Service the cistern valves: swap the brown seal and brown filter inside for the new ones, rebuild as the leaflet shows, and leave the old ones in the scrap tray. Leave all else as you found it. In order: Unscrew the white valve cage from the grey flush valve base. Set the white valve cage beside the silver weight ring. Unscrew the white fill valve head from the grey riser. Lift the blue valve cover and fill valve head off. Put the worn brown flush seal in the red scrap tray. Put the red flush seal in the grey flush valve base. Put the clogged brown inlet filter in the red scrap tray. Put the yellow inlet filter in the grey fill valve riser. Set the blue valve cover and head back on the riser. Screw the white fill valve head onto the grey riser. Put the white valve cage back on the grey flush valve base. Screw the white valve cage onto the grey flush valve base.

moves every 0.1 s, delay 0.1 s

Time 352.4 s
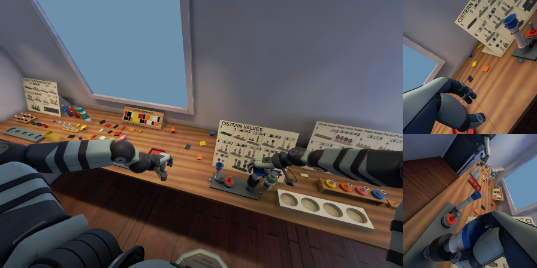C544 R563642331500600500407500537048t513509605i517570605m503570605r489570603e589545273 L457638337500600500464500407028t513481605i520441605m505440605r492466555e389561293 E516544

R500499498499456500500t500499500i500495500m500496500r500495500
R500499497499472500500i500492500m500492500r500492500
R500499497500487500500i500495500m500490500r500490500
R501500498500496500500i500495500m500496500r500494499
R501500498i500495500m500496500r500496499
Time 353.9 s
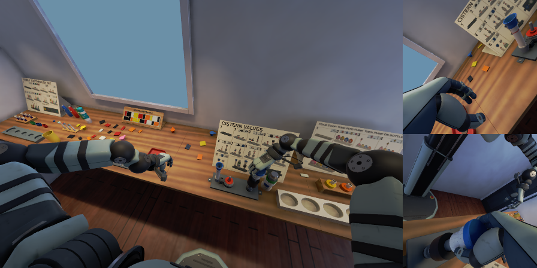C544 R563642331499600499404499473028t513518604i517560605m503557605r489553602e583556281 L457638337500600500464500407028t513481605i520441605m505440605r492466555e389561292 E516544

R499499498501532499500t501522494i500483496m501491497
R499499498500534499500t501519495i498485496m500492497e512482486
R500499498500534499500t501517497i498486497
R500499498500534499500t502515497i499487497m500493498
R500499499500534499500t502517497i499485496
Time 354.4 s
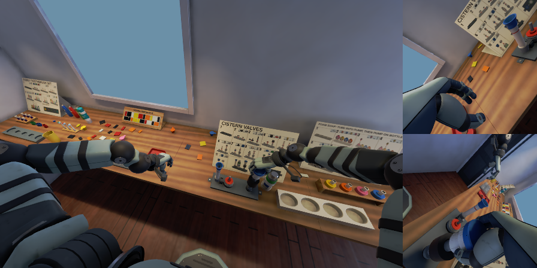C544 R563642331499600501404499529029t512516604i518559605m503557605r489552602e589548275 L457638337500600500464500407028t513481605i520441605m505440605r492466555e388561292 E516544

R499499499499534499500t503520496
R499498499499534499500t503522495i499484495m500492497
R499498499500533499500t503524494i499483495
R499499499500533499500t503525494i499482495e499491495
R498499498500534499500t503525493m501492497
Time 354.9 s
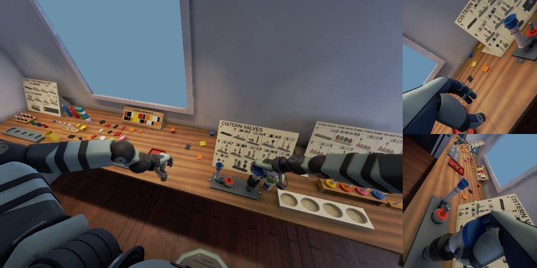C544 R563642331499600501438499579029t512516604i517559605m503557605r489552602e591541269 L457638337500600500464500407028t513481605i520441605m505440605r492466555e388561292 E516544

R499499498499534499500
R499499499499533499500t503524494
R498499499499533499500t503522494i500483495
R498498499499534500500
R498498499499534500500t503521495
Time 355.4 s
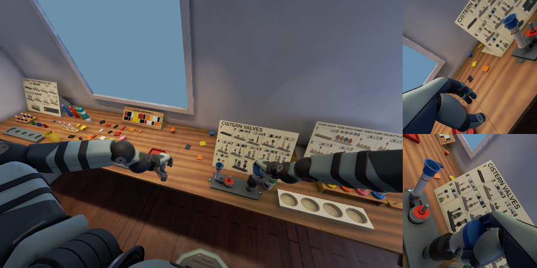C544 R564642331500600501494499600029t511517604i518559605m503557605r489552602e586536270 L457638337500600500464500407028t513481605i520441605m505440605r492466555e389561293 E516544

R498498499499534500500
R498498498499534500500t505520495
R498499498499533500500
R498499499499526500500
R498498499499518500500
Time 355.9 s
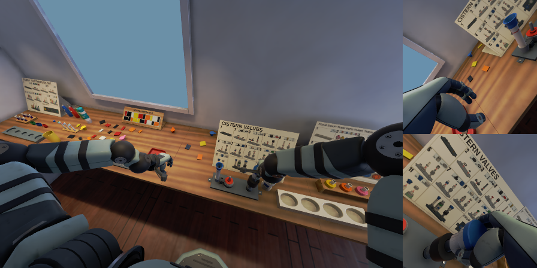C544 R564642331500600501550499586029t510517603i518559605m503558605r489552602e571535277 L457638337500600500464500407028t513481605i520441605m505440605r492466555e389561292 E516544

R500499498500493500500t508520496
hold
hold
hold
hold
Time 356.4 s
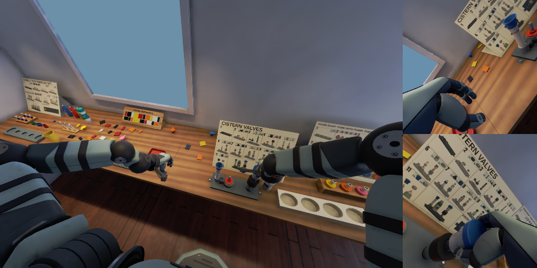C544 R564642331500600502548498588029t513517604i518559605m503557605r489552602e570535278 L457638337500600500464500407028t513481605i520441605m505440605r492466555e388561292 E516544

R499499499500505501500
R499499499500510501500
R499499499499513501500
R500499499499513500500
R500499499500510500500
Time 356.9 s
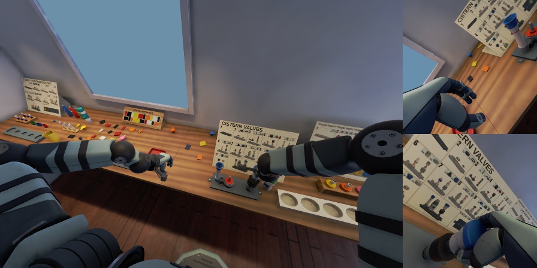C544 R564642331500600501559499581029t510517604i519559605m504557605r489552602e568536279 L457638337500600500464500407028t513481605i520441605m505440605r492466555e389561292 E516544

R500499499500497500500
Rt509520496
hold
hold
hold
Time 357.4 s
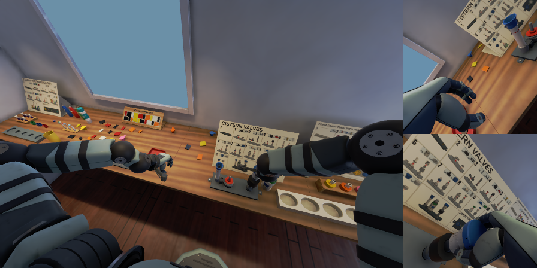C544 R564642331501600502558498582029t512516604i518559605m504557605r489552602e567536279 L457638337500600500464500407028t513481605i520441605m505440605r492466555e389561293 E516544

Rt504513498i499490498m500495498
Rt501502500i500498500m500499500
Rt500499500i500501500m500501500r500501500
hold
Rt501500500i500501500m500501500r500502500
Rt501500500r500502500
Rt501496500i500504500m500504500r500505500
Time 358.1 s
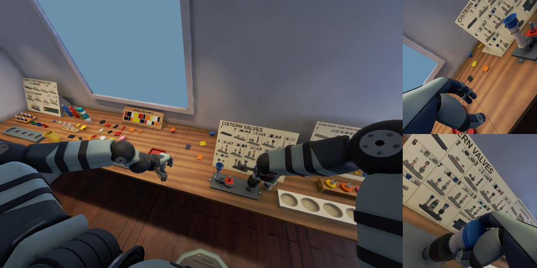C544 R564642331500600501558499581033t511514604i519561605m503559605r489553602e567536279 L457638337500600500464500407028t513481605i520441605m505440605r492466555e389561292 E516544

Rt501492500i499509499m500511499r500511500
Rt502488500i499513499m500515499r500513501
Rt501489500i499512500m500514500r500517500
Rt500490500i500511500m500511500r500516500
Rt500493500i500508500m500508500r500514500
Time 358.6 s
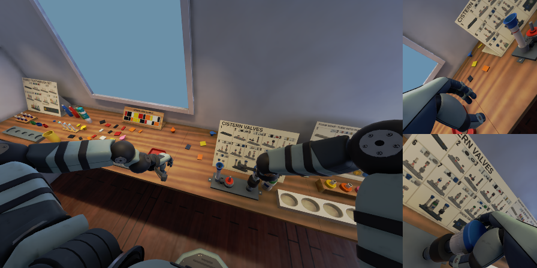C544 R564642331500600501558499581057t513503604i518573605m503573605r489568603e567536279 L457638337500600500464500407028t513481605i520441605m505440605r492466555e389561292 E516544

Ri500505500m500505500
Rt500499500
hold
hold
R501497498
R500489497
